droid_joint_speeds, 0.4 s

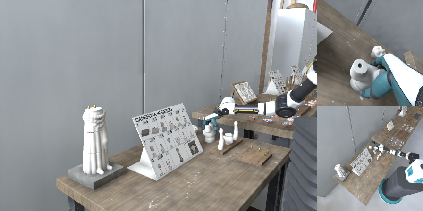R joints 13 43 68 26 -50 27, 459 -611 63, 0 0 -100, 81 -58 0, 73, tips 16 7 125, 21 93 128, 4 97 125, -12 92 121, -27 93 108. Torso joints 358. Base. Camera 543 969 585, 15 -96 -22, -99 -16 1

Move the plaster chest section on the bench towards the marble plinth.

[-0.09, 0.12, 0.28, 0.11, -0.16, 0.00, 0.39, 0.000, 0.000, 0.000, 0.000, 0.000, 0.000, 0.000, 0.000, 0.000, 0.000, 0.000, 0.000, 0.000, 0.000, 0.000, 0.000, 0.000, 0.000, 0.000]
